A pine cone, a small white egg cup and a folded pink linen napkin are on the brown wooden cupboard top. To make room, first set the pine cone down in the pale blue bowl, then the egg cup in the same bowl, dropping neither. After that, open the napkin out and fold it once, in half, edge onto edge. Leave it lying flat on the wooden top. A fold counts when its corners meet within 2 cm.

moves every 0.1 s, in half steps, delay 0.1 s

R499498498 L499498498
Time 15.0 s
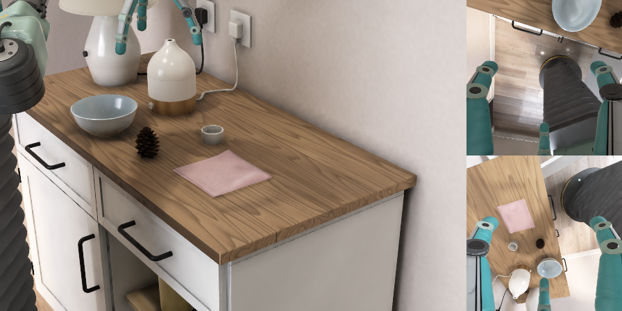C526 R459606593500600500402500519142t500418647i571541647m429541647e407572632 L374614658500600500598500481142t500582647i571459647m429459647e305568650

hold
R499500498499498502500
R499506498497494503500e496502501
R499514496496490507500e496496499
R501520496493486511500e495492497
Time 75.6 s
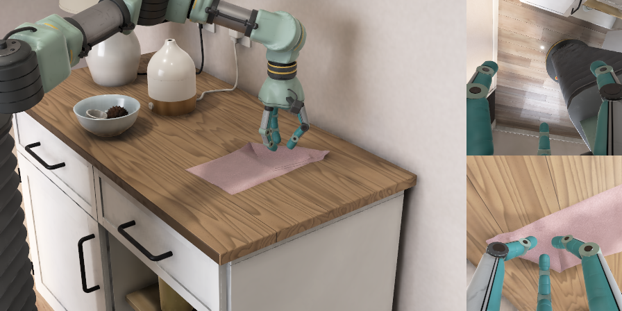C526 R519674621500600500404500527034t500475647i521513646m479513646e452594623 L327614636500600500598500482142t500582647i571459647m429459647e259571643

R418510491
R397514490
R391514488
R393516489
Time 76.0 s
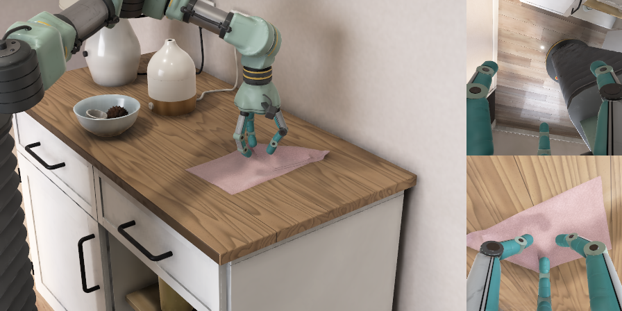C526 R503677620501600500404500527040t500472647i524514646m476514646e439592630 L326614636500600500598500482142t500582647i571459647m429459647e259571643

R400520488e427496526
R420526489
R440530491
R465530493
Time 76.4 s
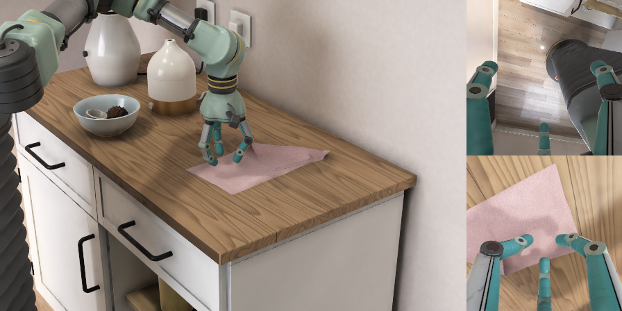C526 R488681618501600500404501527040t500472647i524514646m476514646e427592634 L326614636500600500598500481142t500582647i571459647m429459647e259571643

R481526495
R486516496
R483506495
R467500493
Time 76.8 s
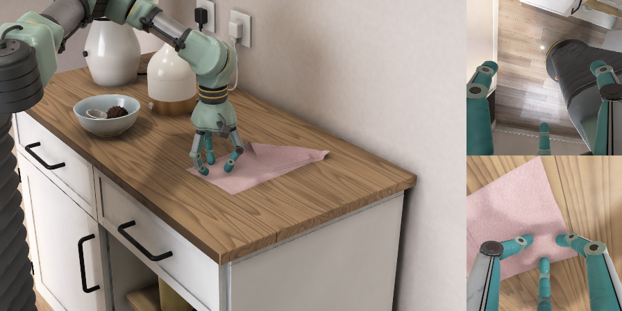C526 R485685618500600500404500527040t500472647i524514646m476514646e425594635 L326614636500600500598500481142t500582647i571459647m429459647e259571643

R451500489
R437500488i500500501
R429500488
R429500488m499500501
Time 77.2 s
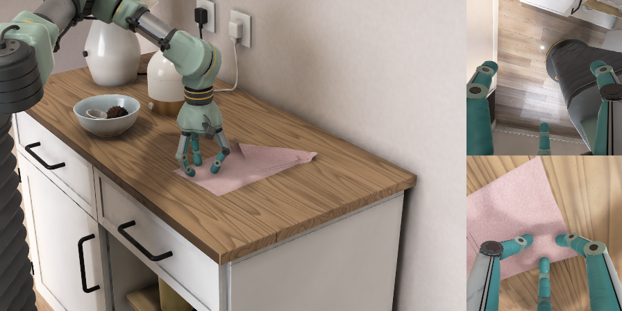C526 R477685616501600500404501527039t500472647i524514646m476514646e419593636 L326614636500600500598500482142t500582647i571459647m429459647e259571643

R435500489e451494504
R449500491i502501501
R465500493
R481502495m500502501
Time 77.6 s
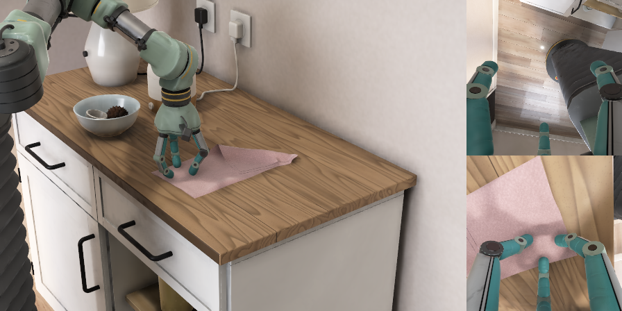C526 R466685615501600500404501527039t500472647i523513647m476513647e409592637 L326614636500600500598500482142t500582647i571459647m429459647e259571643

hold
Ri502502501
hold
Rm499503500
R499500498i503502500
R499492498
R501484498t500505500i497499500m504499500
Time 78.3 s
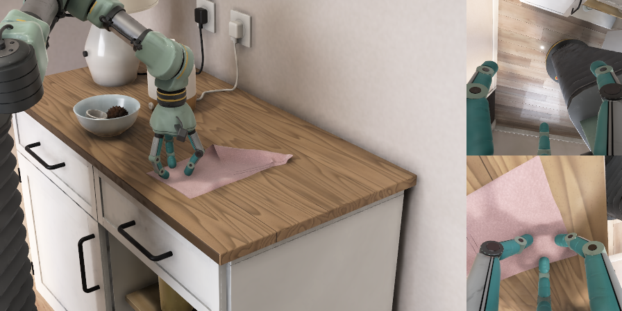C526 R465685614500600500404500527040t500472647i524513646m476514646e408591637 L326614636500600500598500481142t500582647i571459647m429459647e259571643

R511468499t500512500i490495500m510494500
R525460500m510493500
R551462503t500506500i495497500m504496500
R575472505i498499500m501498500
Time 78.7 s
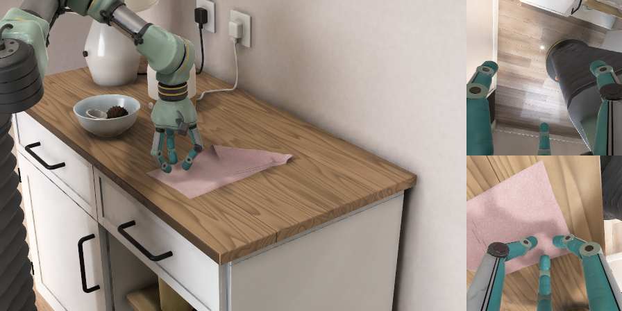C526 R467680615500600500404500527021t500483647i517510647m484510647e410587636 L326614636500600500598500482142t500582647i571459647m429459647e259571643

R599482507t500512494i486492492m514492492
R610490508t500501500i497498500m502499500
R611494508t500506497i493496496m508496496e594514481
R601494508t500494503i505503504m495503504e589512478
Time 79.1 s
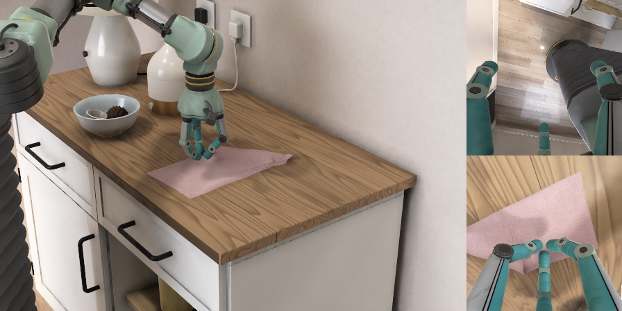C526 R484677616500600500404500527007t500488645i510506644m490506644e426588633 L326614636500600500598500481142t500582647i571459647m429459647e259571643

R581494507i504502502m496502502
R555494502
R527496501
hold
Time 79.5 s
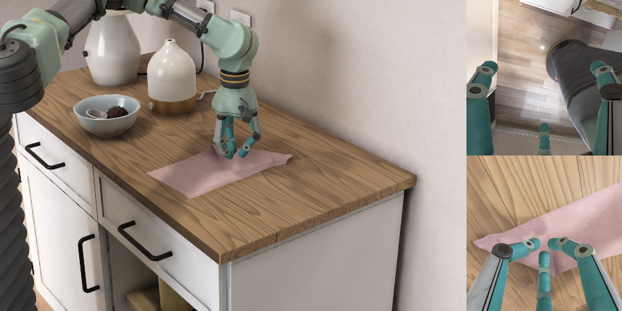C526 R498677618500600500404500527015t500484647i513508646m487508646e436589630 L327614636500600500598500481142t500582647i571459647m429459647e259571643

hold
hold
R497500495501500496500
R496502491501500490500
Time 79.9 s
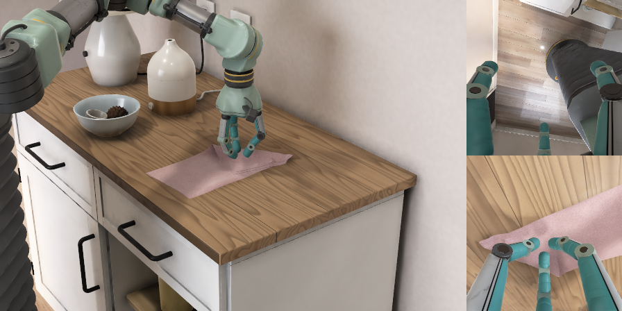C526 R499677618500600500404500527016t500484647i514508646m486508646e436589631 L326614636500600500598500482142t500582647i571459647m429459647e259571643

R492508483501500480500
R488512476499500471500
R486518474498500468500
R488522474499500471500
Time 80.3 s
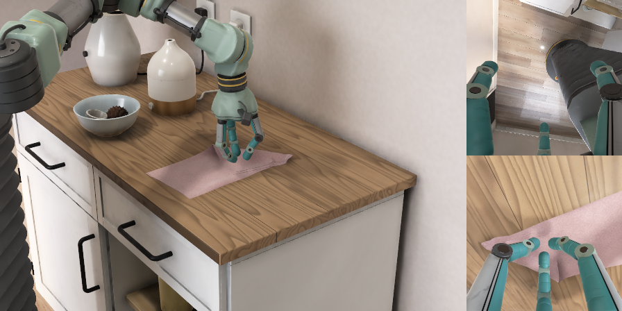C526 R498679615513599500405512527016t500484647i514508646m486508646e428593634 L327614636500600500598500481142t500582647i571459647m429459647e259571643

R492526481499500479500
R495526486499500487500
R498520493
R499512496
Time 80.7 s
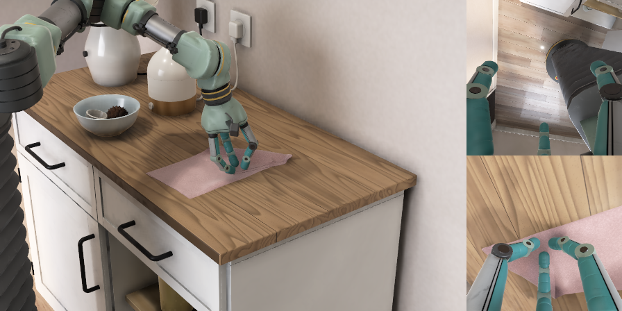C526 R497683612524597499407523527016t500484647i514508646m486508646e423598636 L326614636500600500598500481142t500582647i571459647m429459647e259571643

hold
hold
Ri500500501m501500500
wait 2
R502498501t500498500i503502501m498502501
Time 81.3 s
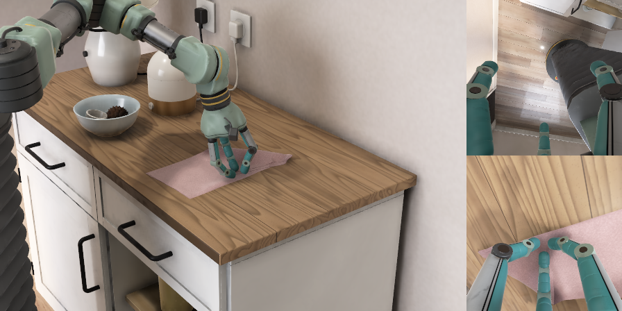C526 R497684612525597499407524527015t500484647i513507646m486507646e423600636 L326614636500600500598500481142t500582647i571459647m429459647e259571643

R503498503t500496500i505504501m496503501
R505498505498502499500t500496500i507505501m494504501
R505498505m495503500
R505500505498500501500t500496500i508505501m493504500
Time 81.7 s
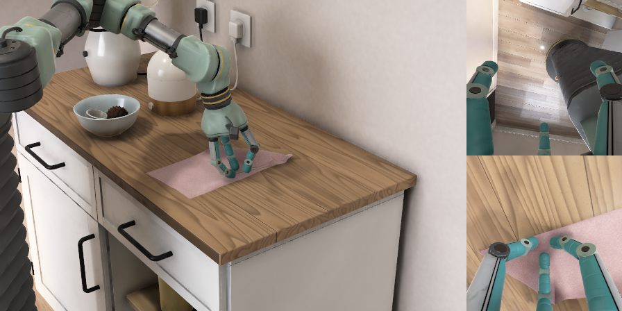C526 R498684613525597498407524528024t500480647i517509646m483510647e422600636 L326614636500600500598500482142t500582647i571459647m429459647e259571643

R505498503i507505501m494504500
R505498503t500495499i509507500m492505499
R505498503498500499500m493504499
R505498503t500495500i509507500m494503500
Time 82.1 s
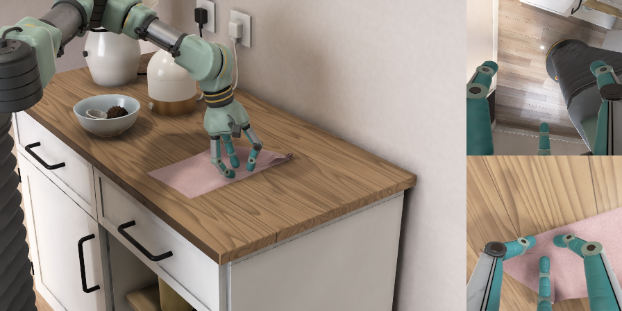C526 R499684614524597497407524527038t500475646i524514646m475515646e423600636 L326614636500600500598500482142t500582647i571459647m429459647e259571643

R503498503t500494500i510507500
R503498503i509506501m499500501
R503498503t500494500i509506500m498501500
R505498503i507505501
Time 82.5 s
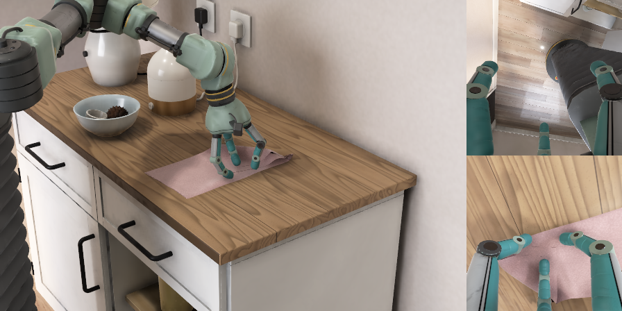C526 R499684615524597497407524527050t500469646i531518645m472516647e423601636 L326614636500600500598500482142t500582647i571459647m429459647e259571643

R505498503499500502500t500495500i508505501m496502500
R505498503
R505498503t500495500i507505501m495503500
R505500503i506504501m497502500
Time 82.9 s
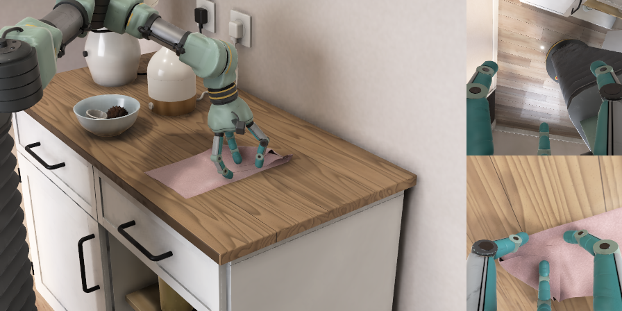C526 R500684616523597496407524527059t500464646i536521646m469518646e424601636 L326614636500600500598500481142t500582647i571459647m429459647e259571643

R505500503t500495500i507504501m495503500
R503500503m497502500
R503500503t500495500i506504501m495503500
R505500503498500499500m497502500
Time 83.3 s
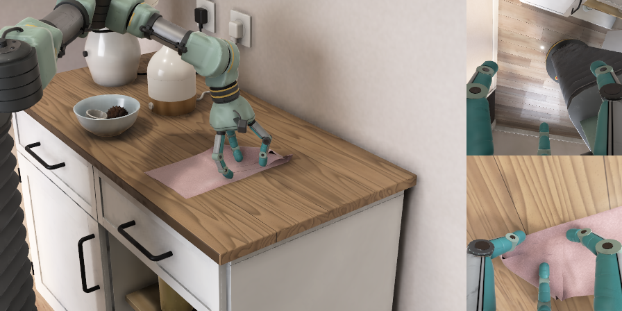C526 R501683617523597496407524527070t500459646i540523646m464521646e424601636 L326614636500600500598500481142t500582647i571459647m429459647e259571643

R505500503t500495500i506505501m495503500
R505500503m497502500
R506500502t500495500i506504500m495502500
R506500502i505504500m497502500
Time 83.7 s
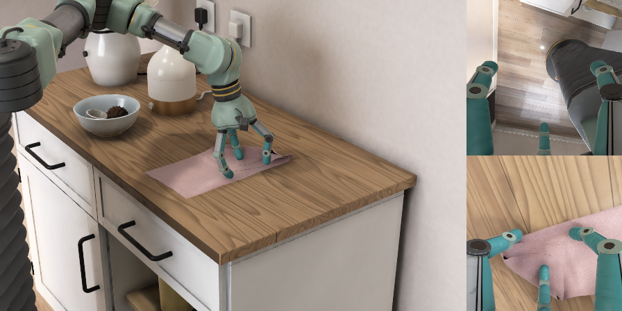C526 R502683618523597495407524527079t500454646i544525647m460523646e425601636 L326614636500600500598500481142t500582647i571459647m429459647e259571643

R506500502t500495500i506504500m496502500
R505498503t500496500m497502500
R505498503t500495500i506504500m496502500
R505498503t500496500i506504500m496502500
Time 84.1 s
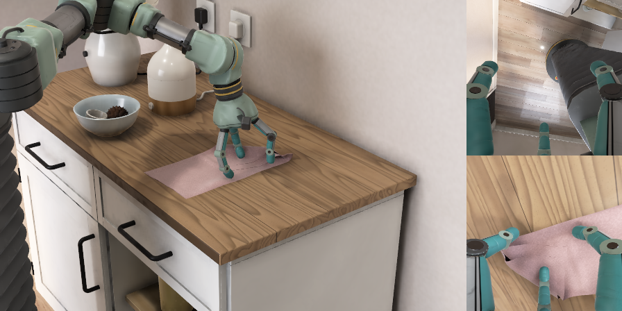C526 R503683619523597495407524527090t500448646i549528646m456525646e425602636 L326614636500600500598500481142t500582647i571459647m429459647e259571643

R505498503t500496500i505504500m496503500
R505498503t500496500i505504500m496503500
R505498503t500496500i505504500m496503500
R503498503t500496500i505503500m496502500
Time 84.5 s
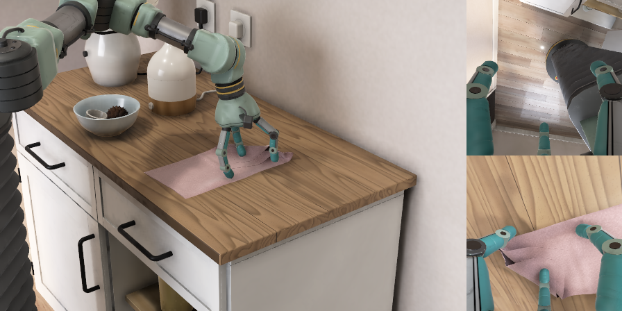C526 R504683620523597495407524527099t500444646i553531646m452528646e426602636 L326614636500600500598500481142t500582647i571459647m429459647e259571643

R503498503t500496500i505503500m496502500
R503498503t500495500i505503500m496502500
R505498503m496502500
R505498503t500495500i505503499m496502500
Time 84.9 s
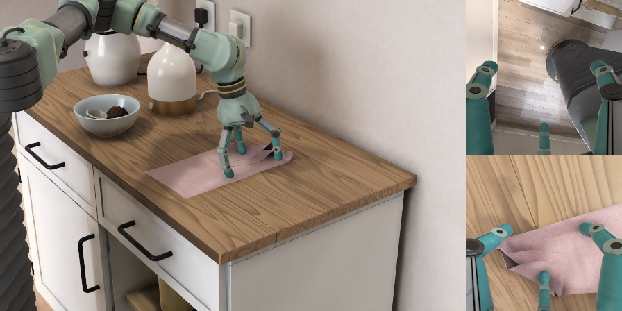C526 R505683621523597495407524527110t500438646i558533647m447531647e426602635 L326614636500600500598500481142t500582647i571459647m429459647e259571643

R505498503i504503499m496502500
R505498503t500495500i504503499m495502500
R505498503
R503496503t500495500i504503500m496502500
